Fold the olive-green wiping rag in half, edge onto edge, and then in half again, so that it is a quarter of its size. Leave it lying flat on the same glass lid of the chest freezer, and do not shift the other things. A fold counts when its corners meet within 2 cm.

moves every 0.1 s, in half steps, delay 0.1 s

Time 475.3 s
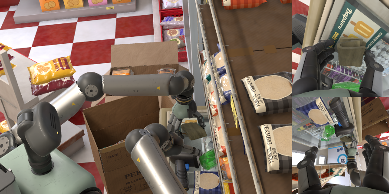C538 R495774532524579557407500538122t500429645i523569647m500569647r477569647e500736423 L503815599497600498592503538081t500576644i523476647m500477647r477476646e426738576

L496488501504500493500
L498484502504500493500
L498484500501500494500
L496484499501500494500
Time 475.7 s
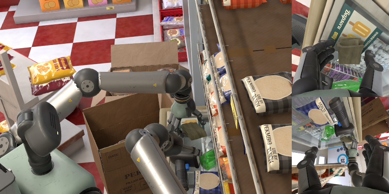C538 R495774532524579557407500538122t500429645i523569647m500569647r477569647e500736423 L503813599501600500592499538082t500577644i523476647m500477647r477476646e424735578

L496484499
hold
L498496500500500498500
hold
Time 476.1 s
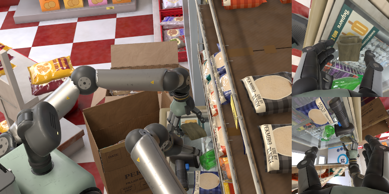C538 R495774532524579557407500538122t500429645i523569647m500569647r477569647e500736423 L503811599504600501592496538082t500577644i523476647m500477647r477476646e422733579

hold
L498496500
L500494500500500498500
L502494502
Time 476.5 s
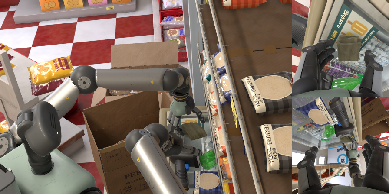C538 R495774532523579557407500538122t500429645i523569647m500569647r477569647e500736423 L503811599504600501592496538082t500577644i523476647m500477647r477476646e421732579

L502494502500500498500
L502498500
L504502501
L503504503
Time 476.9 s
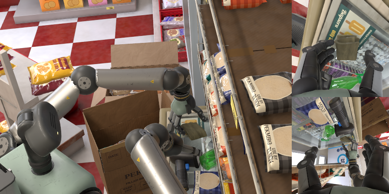C538 R495774532524579557407500538122t500429645i523569647m500569647r477569647e500736423 L504810599505600501592495538082t500577644i523476647m500477647r477476646e422732579

L502504502
L502504500
L502502500
hold
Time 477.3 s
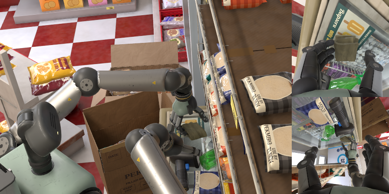C538 R495774532524579557407500538122t500429645i523569647m500569647r477569647e500736423 L505811600505600502592495538082t500577644i523476647m500477647r477476646e423734578

hold
hold
L494498499
L490498498
L488496497
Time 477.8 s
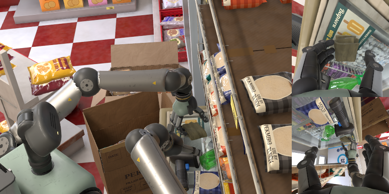C538 R495774532524579557407500538122t500429645i523569647m500569647r477569647e500736423 L506811600505600502592495538082t500577644i523476647m500477647r477476646e423734578

L488496497
L490498498
L494498499
hold
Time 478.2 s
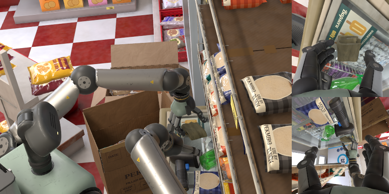C538 R495774532524579557407500538122t500429645i523569647m500569647r477569647e500736423 L504811599505600502592494538082t500577644i523476647m500477647r477476646e421733580

hold
Lt500498499m500496500r500494500
hold
Lt500498500m500497500r500494500
Lt500495501r500495500
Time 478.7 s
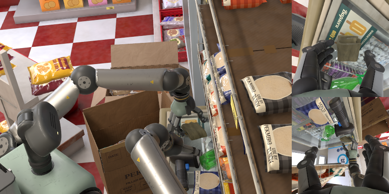C538 R495774532523579557407500538122t500429645i523569647m500569647r477569647e500736423 L504811599505600502592494538083t500575643i523476647m500475647r477471646e421733579

Lt500494501
Lt500494501
hold
hold
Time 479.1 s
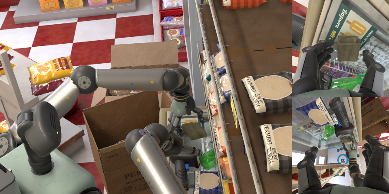C538 R495774532523579557407500538122t500429645i523569647m500569647r477569647e500736423 L504811599505600502592494538077t500569645i523476647m500474647r477467646e421733579

hold
L498498502496494501500
L499496504491488502500
L499496506489486502500
L499496506489484504500
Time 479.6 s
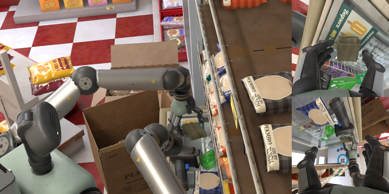C538 R495774532524579557407500538122t500429645i523569647m500569647r477569647e500736423 L504811600505600499591496542076t500568645i523476647m500474647r477467646e422734580

L499496504489484504500
L500494502489486502500
L499496504487488501500
L497496505487488503500
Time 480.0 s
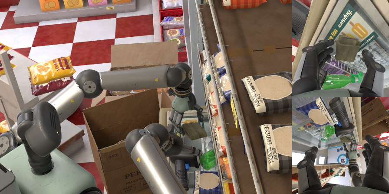C538 R495774532523579557407500538122t500429645i523569647m500569647r477569647e500736423 L505810601503600491585502552076t500568645i523476647m500474647r477467646e424738580

L497498505487488503500
L497500503487486503500
L497500505487486501500
L497500503487488501500
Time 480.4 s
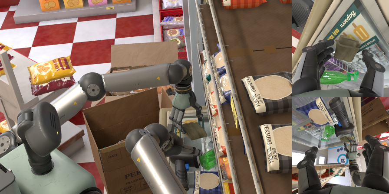C538 R495774532524579557407500538122t500429645i523569647m500569647r477569647e500736423 L505810602502598481580510560076t500568645i523476647m500474647r477467646e426742581

L497498503487488501500e501516513
L497500503487488503500e499512516
L497500505487488503500
L497500503487488501500
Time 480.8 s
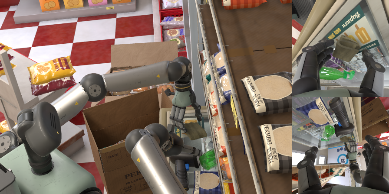C538 R495774532524579557407500538122t500429645i523569647m500569647r477569647e500736423 L505810602502596472573517566076t500568645i523476647m500474647r477467646e426745584

L498498502492492500500
hold
hold
hold
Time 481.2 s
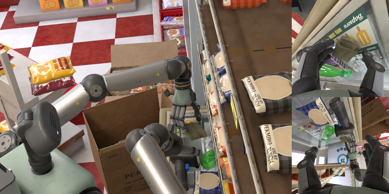C538 R495774532523579557407500538122t500429645i523569647m500569647r477569647e500736423 L505810603503594466569522569076t500568645i523476647m500474647r477467646e426747586

hold
L492500498
L489502495
L489504495
L491504494
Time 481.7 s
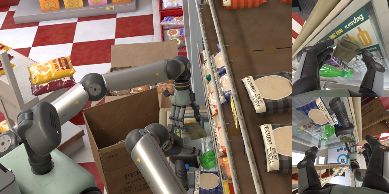C538 R495774532523579557407500538122t500429645i523569647m500569647r477569647e500736423 L505810602503594466569522569076t500568645i523476647m500474647r477467646e425746587

L491504494
L491502494
hold
hold
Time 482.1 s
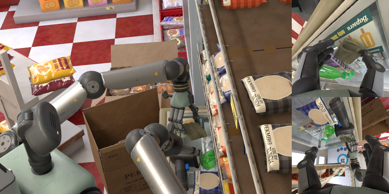C538 R495774532523579557407500538122t500429645i523569647m500569647r477569647e500736423 L503812601503594466569522568076t500568645i523476647m500474647r477467646e424744588

L496500499
hold
Li500503501
hold
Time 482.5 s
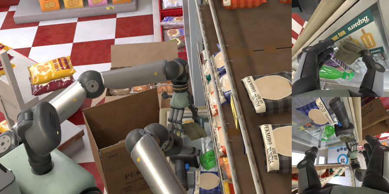C538 R495774532523579557407500538122t500429645i523569647m500569647r477569647e500736423 L503812601503594466569522569076t500568645i523476647m500474647r477467646e424744588

Li500504501
Li500505500
Li500506499
Li500506499
hold
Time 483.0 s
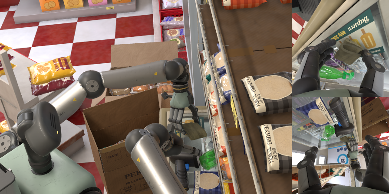C538 R495774532523579557407500538122t500429645i523569647m500569647r477569647e500736423 L503812601503594466569522569076t500568645i523481647m500474647r477467646e424744588

hold
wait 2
Li500507498
hold
Li500507498
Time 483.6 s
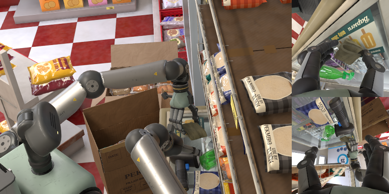C538 R495774532524579557407500538122t500429645i523569647m500569647r477569647e500736423 L503812601503594466569522569076t500568645i523488646m500474647r477467646e424744588

Li500506498
Li500506498
hold
hold
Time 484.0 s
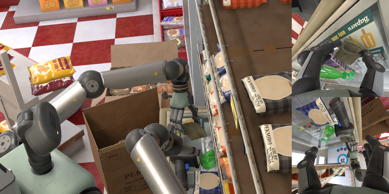C538 R495774532524579557407500538122t500429645i523569647m500569647r477569647e500736423 L503812601503594466569522569076t500568645i523495644m500474647r477467646e424744588

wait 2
L498498498502498500500
L498498498504496501500
L499500496504496501500
L498500498504496501500
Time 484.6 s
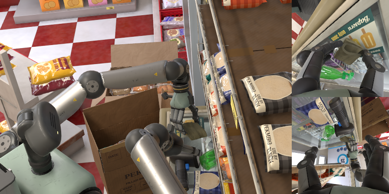C538 R495774532524579557407500538122t500429645i523569647m500569647r477569647e500736423 L503812601503595468568521570076t500568645i523497643m500474647r477467646e424744587

hold
L496498499
hold
hold
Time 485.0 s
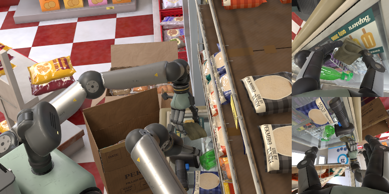C538 R495774532524579557407500538122t500429645i523569647m500569647r477569647e500736423 L503812600503595469567521571076t500568645i523497643m500474647r477467646e424744587

Li500504497m500504501r500502500
Lm500503501
Li500504497m500503501
Li500503498m500503501
Lm500503501
Lm500503501
Lm500504500
Lm500505499
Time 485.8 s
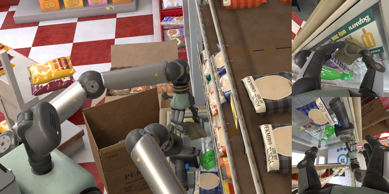C538 R495774532524579557407500538122t500429645i523569647m500569647r477569647e500736423 L503812600503595469567521571072t500568645i523502640m500479648r477469646e424744587

Lm500506499
Lm500505499
Lm500505500
Lm500505499
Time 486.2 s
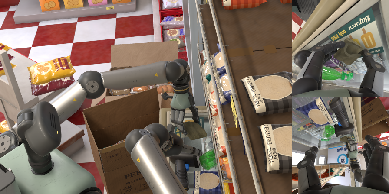C538 R495774532524579557407500538122t500429645i523569647m500569647r477569647e500736423 L503812600503595469567521571065t500568645i523502639m500485648r477469646e424744587

L496498499500498498500m500505499
L496500499502498498500m500505499
L496500499504498499500
L497502495505498497500
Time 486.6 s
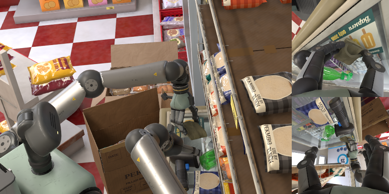C538 R495774532524579557407500538122t500429645i523569647m500569647r477569647e500736423 L503812601504596471566519572060t500568645i523502639m500490647r477469646e424743587

L497502495505498497500
L497502497507498497500
hold
L498498500502500498500
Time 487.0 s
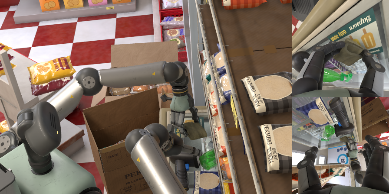C538 R495774532523579557407500538122t500429645i523569647m500569647r477569647e500736423 L503813600506597475566515574059t500568645i523502639m500492647r477469646e422741588

hold
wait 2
Li500493504m500497500
hold
Li500493503
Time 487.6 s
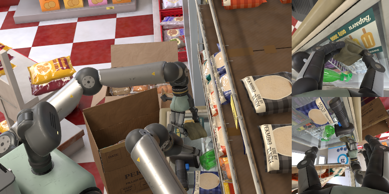C538 R495774532523579557407500538122t500429645i523569647m500569647r477569647e500736423 L504813600507597475566514574059t500568645i523501640m500492647r477469646e422741588

Li500493503m500497499
Li500492503m500497499
Li500492503m500497499
Li500493502m500495500
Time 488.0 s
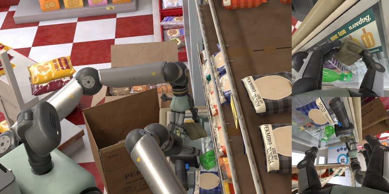C538 R495774532524579557407500538122t500429645i523569647m500569647r477569647e500736423 L504813600507597475566514574062t500568645i523494644m500489646r477469646e422741588

Lm500495501
Lm500494501
Lm500494501
hold
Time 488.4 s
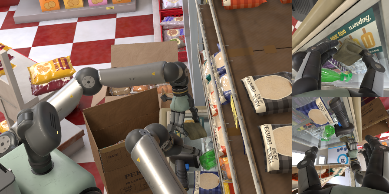C538 R495774532524579557407500538122t500429645i523569647m500569647r477569647e500736423 L504813600507597475566514574067t500568645i523486646m500483646r477469646e422741588

hold
L498492508
L499484514502504500500
L497480512506510499500
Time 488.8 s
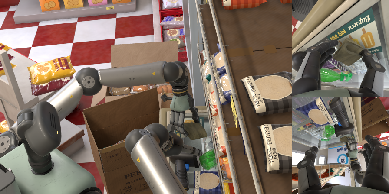C538 R495774532524579557407500538122t500429645i523569647m500569647r477569647e500736423 L504813601507597475566515574071t500568645i523486646m500479647r477469646e422741588

L493478505511514498500
L489476502513518499500
L487478503512518501500
L487486501512518501500
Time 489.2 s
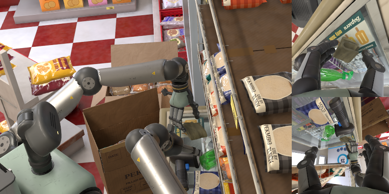C538 R495774532523579557407500538122t500429645i523569647m500569647r477569647e500736423 L503809602505598480572510569072t500568645i523486646m500479647r477469646e422738584

L488494497511520498500
L486496497508520500500
L484496497508520500500
L485498495508520500500
